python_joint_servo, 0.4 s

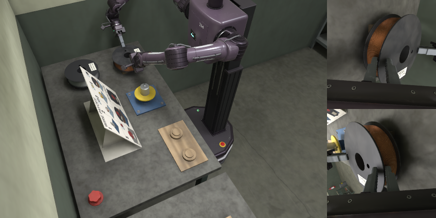R joints -48 109 14 82 -43 63 108, 433 -417 93, 0 73 -69, -3 -69 -73, 15. L joints 100 2 -126 91 -7 8 6, 438 -226 89, -1 -72 -69, 1 -69 72, 16. Torso joints 746. Base. Camera 808 978 1173, -28 -57 -77, -90 43 1
right.servo_j([-0.846, 1.907, 0.250, 1.427, -0.752, 1.094, 1.885])
right.gripper.move(0.015)
left.servo_j([1.748, 0.028, -2.193, 1.583, -0.129, 0.133, 0.111])
left.gripper.move(0.016)
torso.move(0.746)
base.move(0.000, 0.000, 0.000)

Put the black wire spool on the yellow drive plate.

right.servo_j([-0.758, 1.896, 0.234, 1.468, -0.809, 1.105, 1.872])
right.gripper.move(0.000)
left.servo_j([1.782, 0.029, -2.152, 1.600, -0.135, 0.131, 0.131])
left.gripper.move(0.000)
torso.move(0.748)
base.move(0.000, 0.000, 0.001)
